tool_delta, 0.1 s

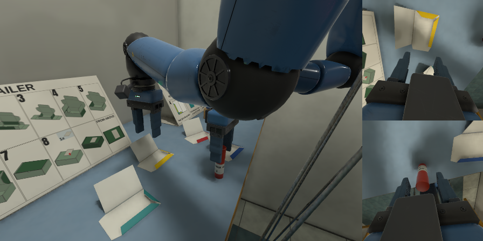R 105 238 389, 0 100 0, 59 0 81, 60. L -103 199 450, 0 100 0, 86 0 -51, 54. Base. Camera 321, -1 35 94, 100 2 0

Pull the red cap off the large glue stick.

R499501512500500500500 L500500500 B500500500
